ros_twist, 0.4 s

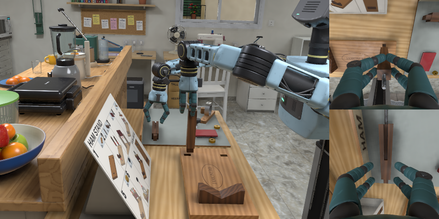R 601 -262 84, 9 9 -99, -100 -2 -9, 42, tips 19 -29 131, 19 29 131, -19 29 131, -19 -29 131. L 480 -23 207, -1 1 -100, 3 -100 -1, 0, tips 19 10 127, 19 -4 125, -19 -20 131, -19 20 131. Base. Camera 563 1056 573, 0 -95 -32, -100 -1 3

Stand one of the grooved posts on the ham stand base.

right_twist: {linear: {x: 0.000, y: 0.000, z: 0.000}, angular: {x: 0.00, y: 0.00, z: 0.00}}
right_gripper: {position: 0.042}
right_thumb: {thumb_x: 0.000, thumb_y: 0.000, thumb_z: 0.000}
right_index: {index_x: 0.000, index_y: 0.000, index_z: 0.000}
right_middle: {middle_x: 0.000, middle_y: 0.000, middle_z: 0.000}
right_ring: {ring_x: 0.000, ring_y: 0.000, ring_z: 0.000}
left_twist: {linear: {x: 0.006, y: 0.002, z: -0.020}, angular: {x: -0.02, y: 0.00, z: 0.00}}
left_gripper: {position: 0.000}
left_thumb: {thumb_x: 0.000, thumb_y: 0.000, thumb_z: 0.000}
left_index: {index_x: 0.000, index_y: 0.000, index_z: 0.000}
left_middle: {middle_x: 0.000, middle_y: 0.000, middle_z: 0.000}
left_ring: {ring_x: 0.000, ring_y: 0.000, ring_z: 0.000}
cmd_vel: {linear: {x: 0.000, y: 0.000}, angular: {z: 0.000}}
